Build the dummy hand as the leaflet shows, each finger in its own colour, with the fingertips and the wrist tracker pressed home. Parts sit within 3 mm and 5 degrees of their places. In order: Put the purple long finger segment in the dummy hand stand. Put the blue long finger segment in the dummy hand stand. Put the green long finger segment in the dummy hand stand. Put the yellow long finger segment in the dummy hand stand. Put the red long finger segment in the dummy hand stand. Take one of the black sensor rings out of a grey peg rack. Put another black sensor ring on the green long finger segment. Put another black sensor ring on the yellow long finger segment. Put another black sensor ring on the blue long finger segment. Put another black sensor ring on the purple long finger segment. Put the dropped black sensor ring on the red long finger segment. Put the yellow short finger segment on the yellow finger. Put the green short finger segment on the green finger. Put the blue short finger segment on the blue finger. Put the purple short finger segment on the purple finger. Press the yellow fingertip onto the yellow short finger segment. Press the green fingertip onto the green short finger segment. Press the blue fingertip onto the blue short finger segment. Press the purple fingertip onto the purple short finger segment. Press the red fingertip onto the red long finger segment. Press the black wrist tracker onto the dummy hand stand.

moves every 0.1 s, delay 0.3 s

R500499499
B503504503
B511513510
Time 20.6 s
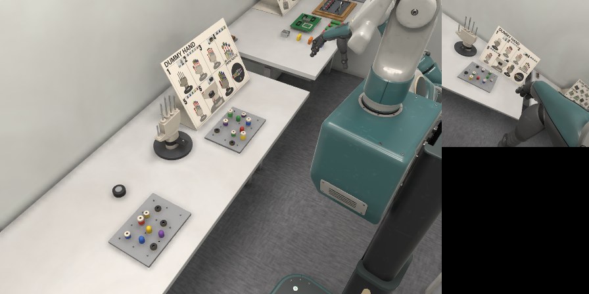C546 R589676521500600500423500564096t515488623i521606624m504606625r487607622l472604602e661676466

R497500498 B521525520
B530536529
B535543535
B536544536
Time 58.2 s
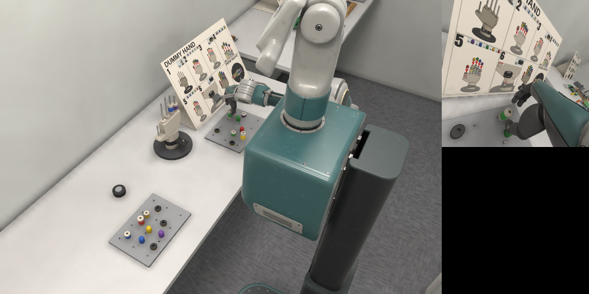C546 R510746544496599516474483595037t516523624i521575626m504575625r484634608l465618592e590693468

R500506498
R501503498
R501501499
hold
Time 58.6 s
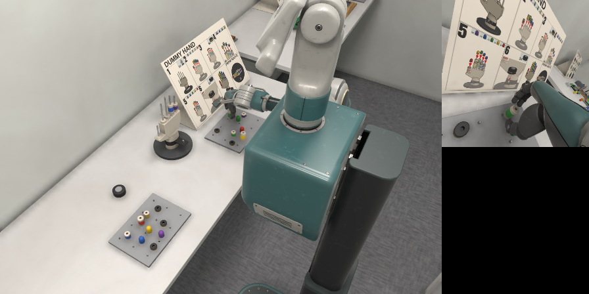C546 R510752544496598517474483595037t516523624i521575626m504575625r484634608l465618592e587696466

hold
Rt500502500i500497500m500497501
Rt498505501i501498501m499497501
Ri501498501
Rt498506500i501498501m499497501
Rt500508499
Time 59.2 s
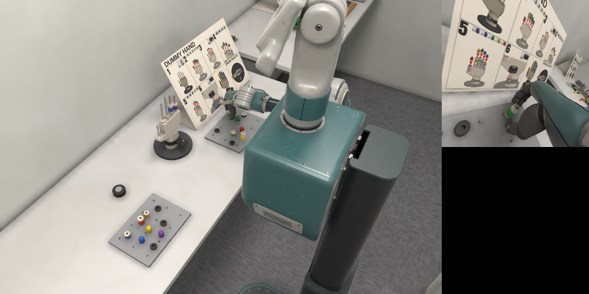C546 R510753544496598517474483595036t516524624i521574626m504575625r484634608l465618592e587696466

Rt501509499i500498501m500497501
Rt501508499i500498500m500497501
Rt502508499i500498501
Rt501507498i500498500m500497500
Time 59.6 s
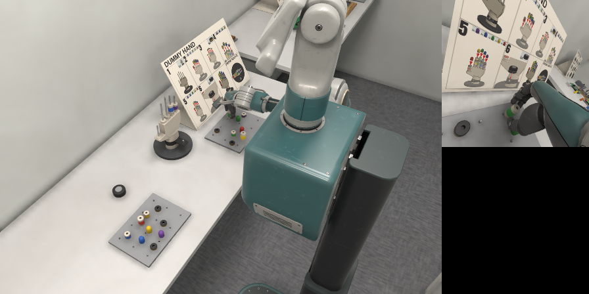C546 R510753544496598517474483595026t514531624i522572627m503571627r484634608l465618592e587696466

Rt501505499i500498500m500497500
Rt501506498i500498500
Rt501507498i500498500m501498500
R500498499m501498500
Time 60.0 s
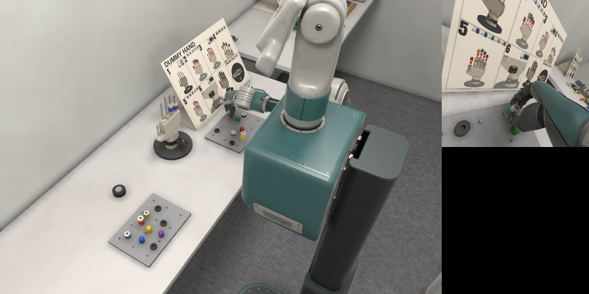C546 R510753544496598517474483595015t515539623i522570628m503569628r484634608l465618592e587696466

R500496499t500507498
R500492499t499506498i499498500
R500485498t499505498
R500478498500499500500e507489509
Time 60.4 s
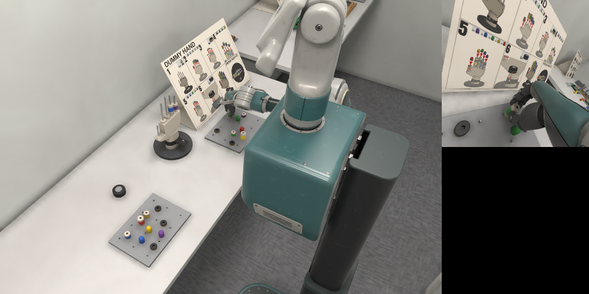C546 R510753544496598517474483595012t516542623i523570628m503569628r484634608l465618592e587696466

R498471497
R496465496500498500500
R491462492500495500500
R487463488500492500500
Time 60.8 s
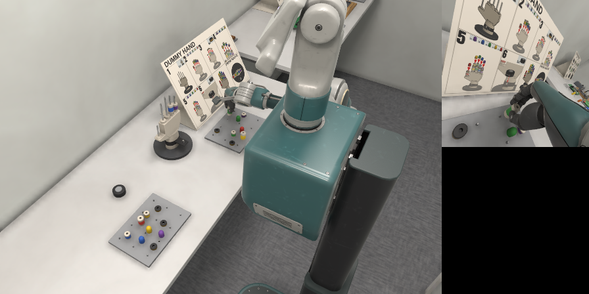C546 R510747543495598517474483595012t515542623i522570628m503570629r484634608l465618592e589694468

R482466484500490500500
R478469482501489500500e501485513
R476470482501488500500
R475471482501488500500
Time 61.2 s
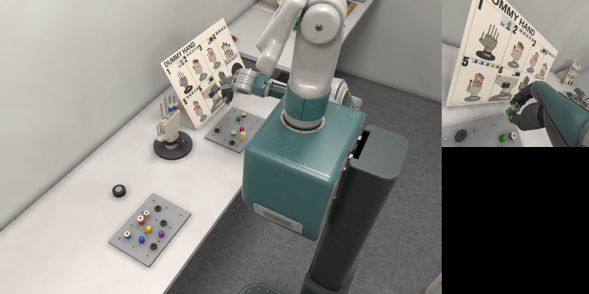C546 R506732541494598517468482593012t515542623i522570628m503570629r484634608l465618592e592688472

R474471482500487500500
R474471481500487500500
R475471481501488500500
R475471481501488501500
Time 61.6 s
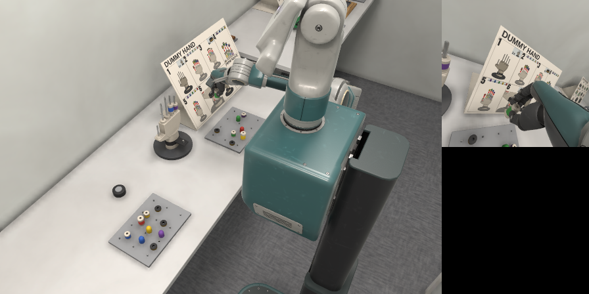C546 R496719534492598517452481586012t515542623i522570628m503570629r484634608l465618592e591683477

R475470481500487501500
R476470480500487500500
R476470480501488500500
R475471481501488500500
